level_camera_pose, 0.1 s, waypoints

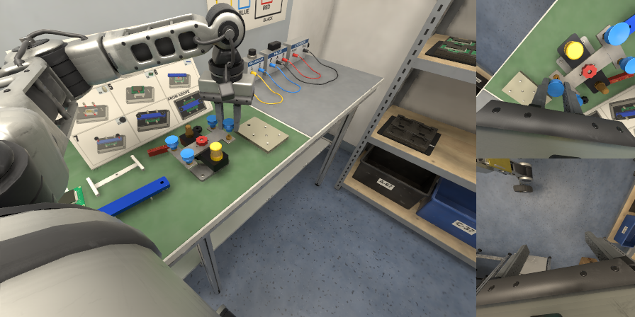R 482 217 -50, 0 100 0, 39 0 92, 110. L -23 308 415, 0 100 1, -98 0 19, 27. Base. Head 36 46. Camera 423, 0 72 70, 100 0 0
R621554237500600500539500592110 L494577354500600501402500519027 B500500500 E500500

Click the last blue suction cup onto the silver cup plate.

R620554237500600500538500593110 L494579354500600500402500519000 E499500
